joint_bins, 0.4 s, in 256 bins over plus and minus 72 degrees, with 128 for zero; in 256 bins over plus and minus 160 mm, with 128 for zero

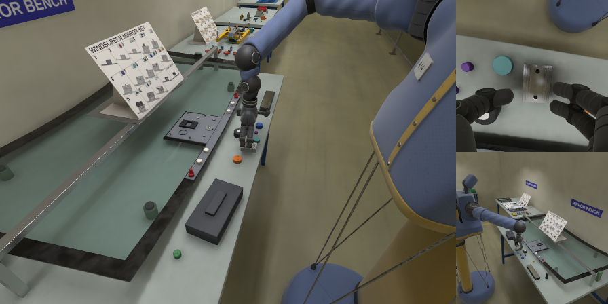R joints 85 61 -111 123 -70 -16 58, 553 -352 43, 0 0 -100, -4 100 0, 55, tips 0 -39 163, 15 39 166, -15 39 166. Torso joints 827. Base. Camera 444 540 701, 17 -76 -63, -98 -22 0

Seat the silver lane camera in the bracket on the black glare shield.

127 127 128 128 128 127 129 91 128 128 128 128 128 128 128 128 128 128 128 128 128
